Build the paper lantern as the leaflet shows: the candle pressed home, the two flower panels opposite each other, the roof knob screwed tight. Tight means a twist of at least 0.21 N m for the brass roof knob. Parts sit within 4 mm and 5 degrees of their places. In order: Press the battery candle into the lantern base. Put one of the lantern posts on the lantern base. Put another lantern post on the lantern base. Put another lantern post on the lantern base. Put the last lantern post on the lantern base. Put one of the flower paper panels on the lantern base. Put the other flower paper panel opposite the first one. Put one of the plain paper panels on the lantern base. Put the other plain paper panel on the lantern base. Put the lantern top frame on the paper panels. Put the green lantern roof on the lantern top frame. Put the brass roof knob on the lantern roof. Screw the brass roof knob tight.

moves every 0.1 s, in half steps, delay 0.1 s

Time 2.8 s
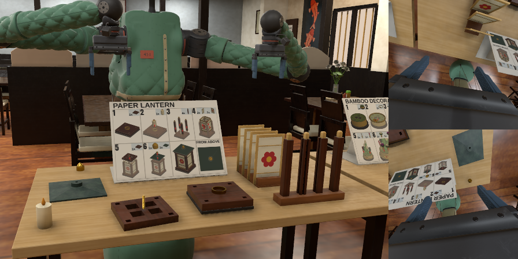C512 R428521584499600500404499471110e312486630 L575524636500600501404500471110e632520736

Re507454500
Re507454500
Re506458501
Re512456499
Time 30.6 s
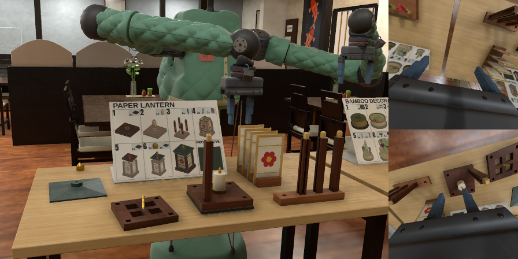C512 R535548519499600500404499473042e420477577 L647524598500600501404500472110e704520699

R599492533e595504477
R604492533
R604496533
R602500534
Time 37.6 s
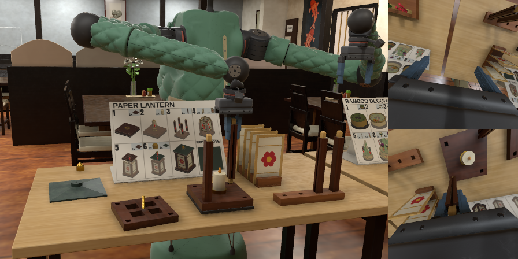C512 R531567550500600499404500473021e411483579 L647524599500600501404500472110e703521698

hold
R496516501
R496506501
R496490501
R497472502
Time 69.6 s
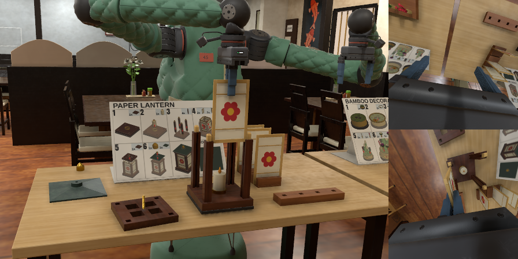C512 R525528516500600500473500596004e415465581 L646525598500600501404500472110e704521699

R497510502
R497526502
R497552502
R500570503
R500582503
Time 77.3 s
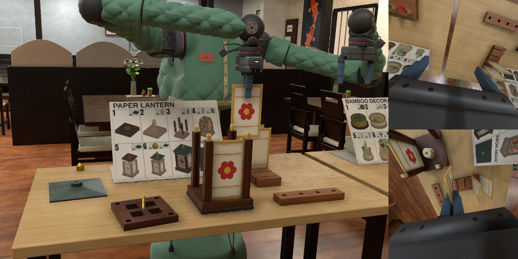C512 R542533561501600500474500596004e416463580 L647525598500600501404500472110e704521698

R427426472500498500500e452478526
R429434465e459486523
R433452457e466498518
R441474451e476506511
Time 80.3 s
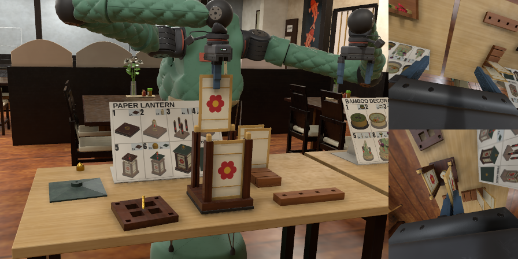C512 R516527545500600500473500596004e397465589 L646524598500600501404500472110e704520699

hold
hold
hold
R498510501e514502492
R500524503
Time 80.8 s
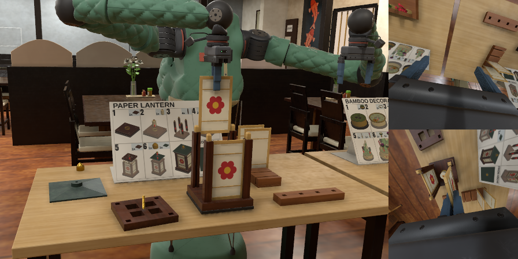C512 R516528545500600500473500596004e397465589 L646525598500600501404500472110e704520699

R498546504
R495568504
R496580501
R497582500e516538485
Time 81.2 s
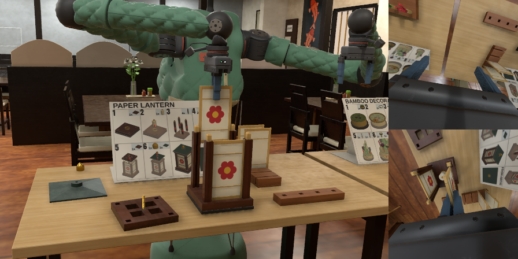C512 R516537545500600501473499596004e397469588 L647525599500600501404500472110e704520699

R500582503e521536485
R499582506e515540486
R498578507e519540486
R496572505
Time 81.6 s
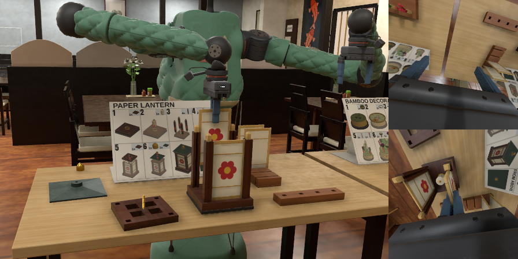C512 R517555545500600501473500596004e399476586 L646525598500600501404500472110e704521698

R498554504
R499538506
R501528504
R498524504
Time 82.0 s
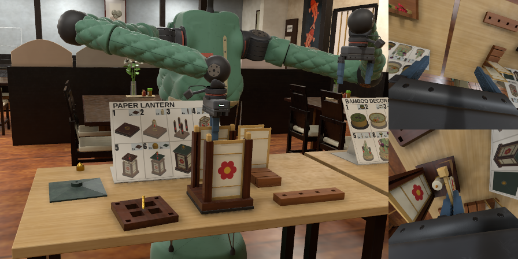C512 R517568545500600500473500596004e399481585 L646525598500600501404500472110e704521698

R498512504
hold
hold
R498502501503500500526
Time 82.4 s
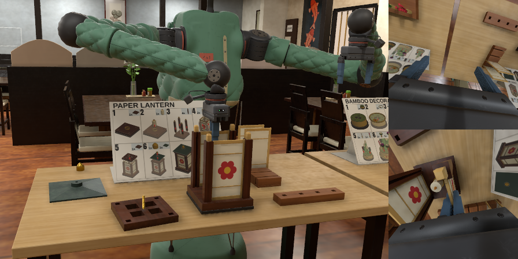C512 R517571546500600500473501596004e400483585 L646524599500600501404500472110e704521698

hold
hold
hold
hold
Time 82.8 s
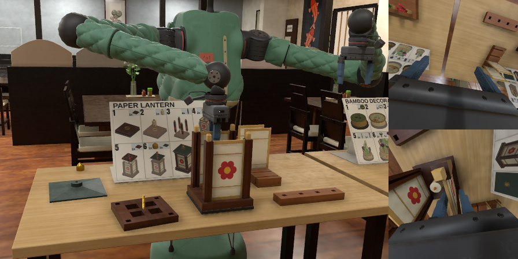C512 R517572546500600501473499596030e400483585 L646525598500600501404500472110e703521698

hold
R498490501
R497480500
R497462500
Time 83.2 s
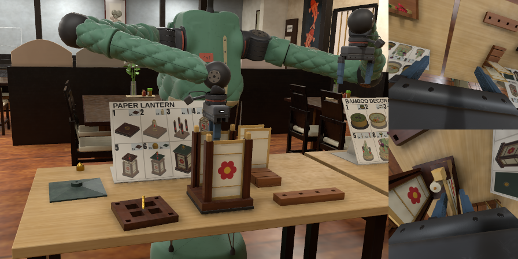C512 R517571546500600501473499596030e400483585 L646524598500600501404500472110e704521698

R498440501e504476499
R502424506e509468498
R509416516e509468498
R523428531e518474494
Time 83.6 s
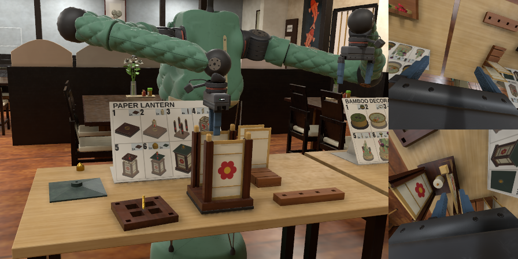C512 R517560546500600501473499596030e399478586 L646524598500600501404500472110e704520699

R538448544
R552474561
R564490572
R565500581
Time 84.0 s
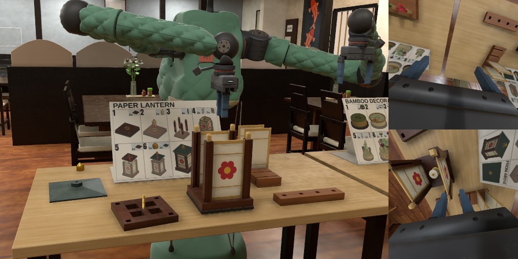C512 R525549554500600501473499596030e403472584 L646524599500600501404500472110e704521698

R565502584e563496474
R563504585e568494474
R565506584
R564514580
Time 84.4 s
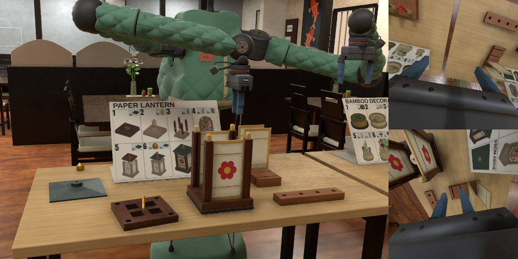C512 R539550571500600501473500596030e415470580 L647525598500600501404500472110e704520698

R566522578
R563530575500500500500
R558532564e579514479
R542532546
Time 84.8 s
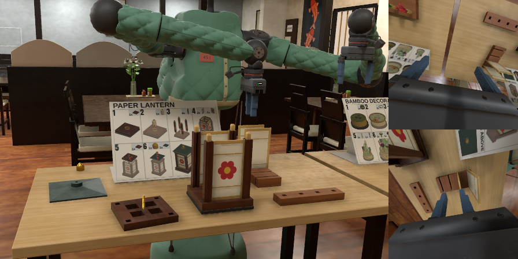C512 R553555588500600500473499596030e431472575 L647525598500600501404500472110e703521698

R523532531
R508528517
R499518506
R498510501
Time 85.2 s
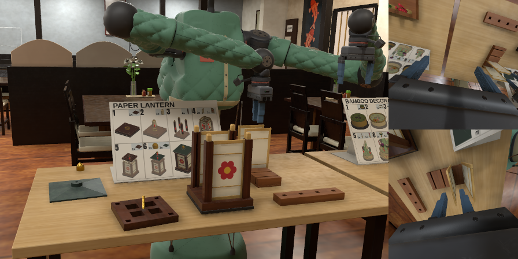C512 R560562595500600500473500596030e439475572 L647525598500600501404500472110e703521698

hold
hold
hold
hold
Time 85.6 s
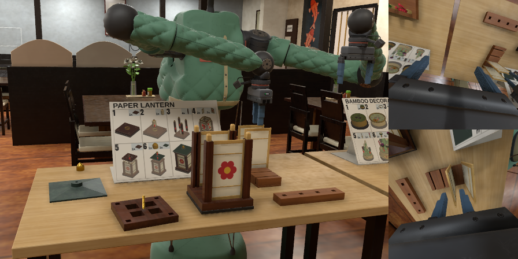C512 R560564595500600500473499596030e440476572 L647525598500600501404500472110e703521698

hold
hold
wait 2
R498510501
R498524501
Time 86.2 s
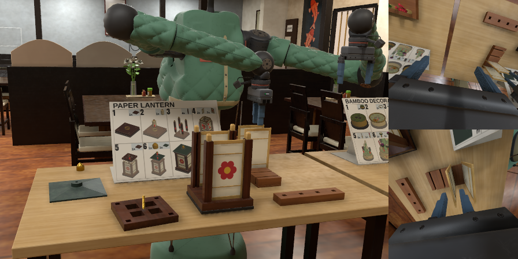C512 R560564595500600500473500596030e440476572 L647525598500600501404500472110e703521698

R496546501
R494560502
R494554502
R496538501
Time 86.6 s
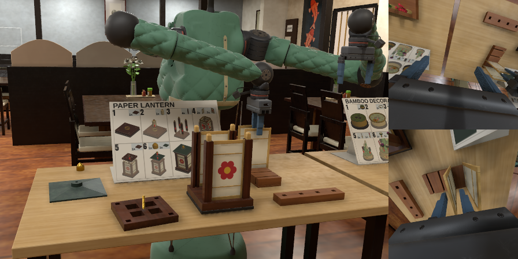C512 R560574595500600501473499596030e440482572 L647525598500600501404500472110e703521698

R497518502
hold
hold
R497498502499500498470
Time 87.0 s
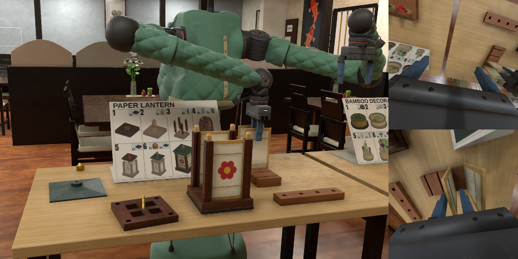C512 R559578595500600500473500596030e441485571 L647525598500600501404500472110e703521698

hold
hold
hold
hold
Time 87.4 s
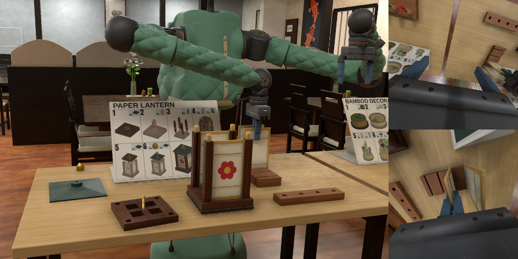C512 R559578595500600500473500596004e440485571 L647525598500600501404500472110e703521698

hold
R498496501
R498486501e507492500
R498472501
R498450504
R495432504
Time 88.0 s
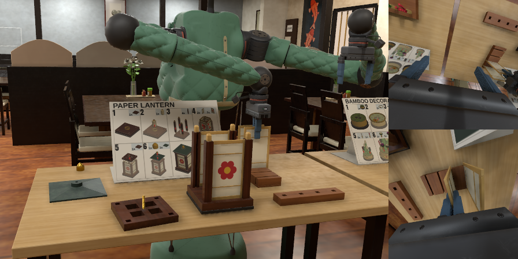C512 R559576595500600500473500596004e440483572 L647525598500600501404500472110e703521698

R491414492500510500500
R489408476500520500500e483456508 L497496502
R485422464501528502500
R485440456500534500500
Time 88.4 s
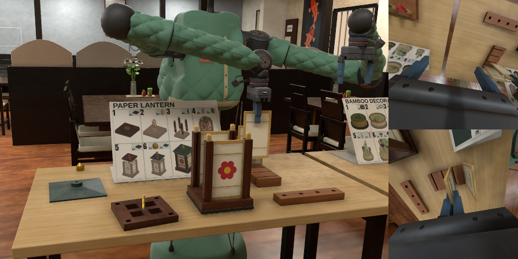C512 R558560592500600500480500598004e437474573 L647525599500600501404500472110e703521698

R483452450500538500500
R482452449500538500500
R480452450500538500500
R479452451500538500500
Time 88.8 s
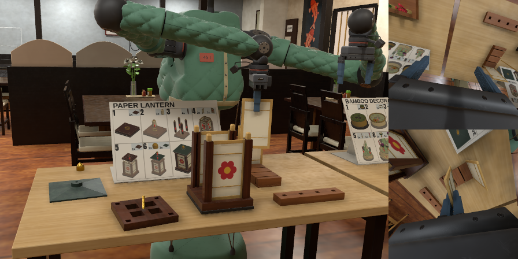C512 R555549582500600500506500600004e431469575 L647525598500600501404500472110e703521698

R480452453500538500500e488480507
R481454454500538500500
R480454450498538501500
R479456448498538501500
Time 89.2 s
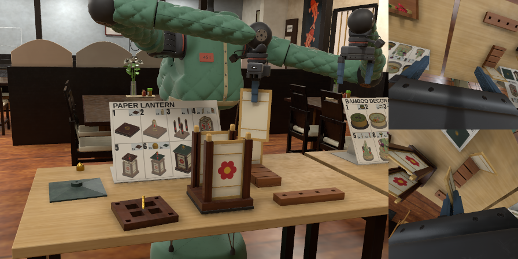C512 R552539572500600500534499594004e426464577 L646524599500600501404500472110e704521698

R480458450499538498500
R483456450499538498500
R481456454500536500500
R481454454500538500500e502482503
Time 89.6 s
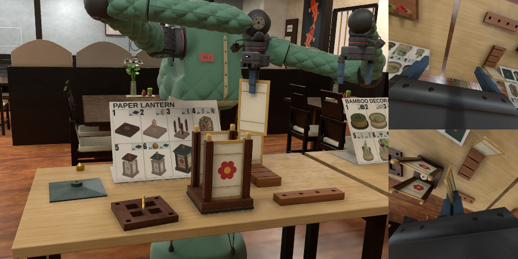C512 R548530560501600500558500581004e423460579 L647525598500600501404500472110e704521698

R479452455500538500500
R479452455500538500500
R477458452498538501500
R475464449498538501500
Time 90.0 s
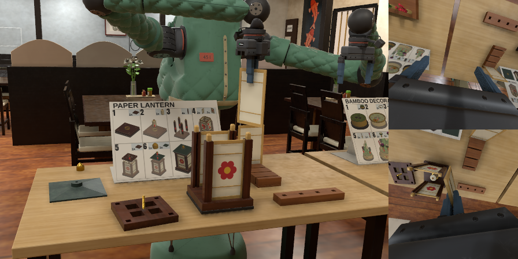C512 R544521551501600500578499562004e421456581 L647525599500600501404500472110e704520698

R467476449500538500500
R462486449500536500500
R465498459499530498500
R473504467499522498500
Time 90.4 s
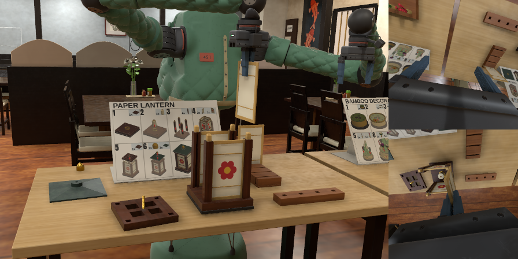C512 R538516539500600500592500538004e418454582 L647525598500600501404500472110e704520698

R483510480500514500500e509506496
R491510492
R497506500
hold
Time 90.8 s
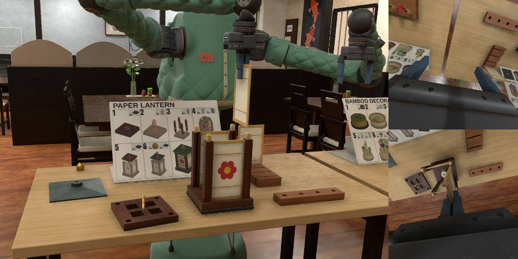C512 R535518534500600500596500528004e417454582 L646525599500600501404500472110e704521699

R497500502
hold
hold
hold
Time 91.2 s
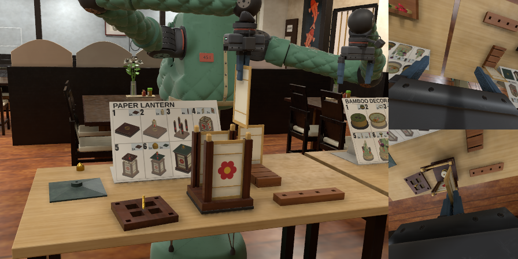C512 R535519534500600500596500528004e417455582 L647525599500600501404500472110e704521698

R497506502
R496514505
R496522505
R497522502
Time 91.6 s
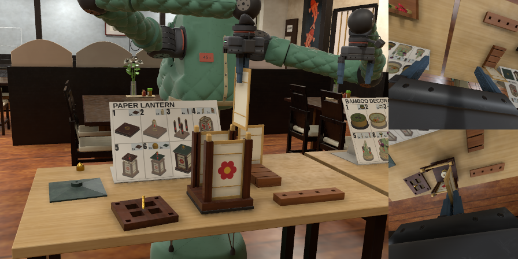C512 R535521535500600500596500528004e417456582 L647525599500600501404500472110e704521698

R497518502
R497512502
R497510502
R498508501
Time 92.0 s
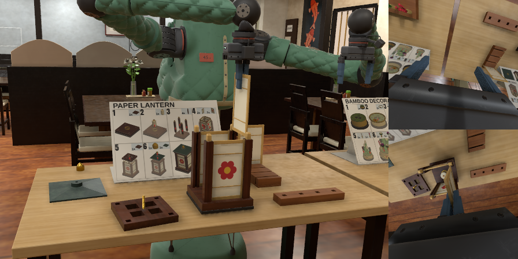C512 R535526535500600500596500528004e416458582 L647525598500600501404500472110e704521698

R498508501
R497508502
hold
hold
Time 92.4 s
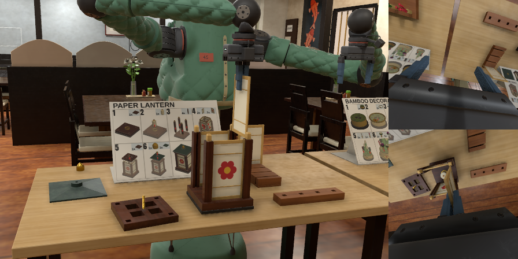C512 R535526535500600500596500528004e417458582 L647524599500600500404500472110e704521698

R498500501
R498490501
R498474501
R498460501
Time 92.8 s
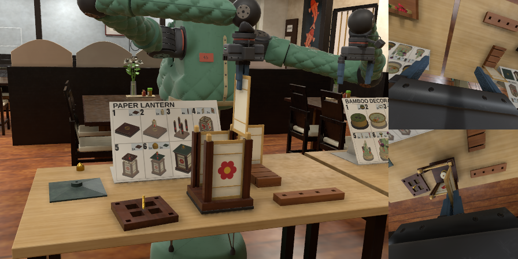C512 R535525535500600500596500528004e417458582 L647525598500600501404500472110e703521698

R497460502
R495470504
R496484501
hold
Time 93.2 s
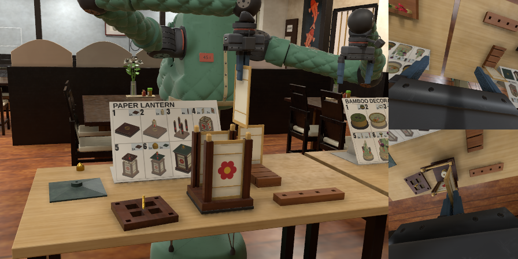C512 R535519535500600500596500528004e416456582 L647524599500600500404500472110e704521699

hold
hold
R498506504
R496516505
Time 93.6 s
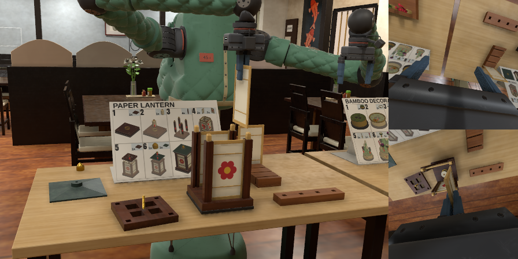C512 R535519534500600500596500528004e417455582 L647525598500600501404500472110e704521698

R498526504
R497526502e511514492
R497520502
R496512501
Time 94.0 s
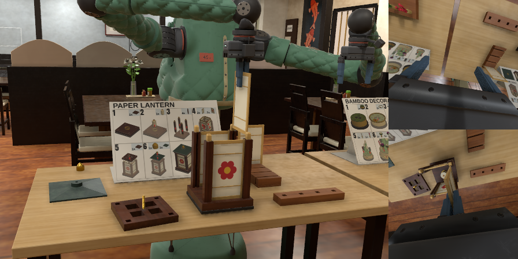C512 R535524535500600500596500528004e417457582 L647524598500600501404500472110e704521698

R497510502
R497510502
R498510504
R498514504
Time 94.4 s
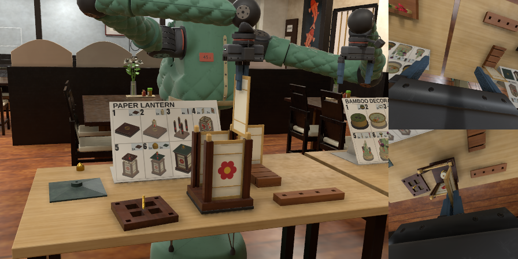C512 R535526535500600500596500528004e416458582 L647524599500600500404500472110e704520699

hold
hold
R496506501
R496494501
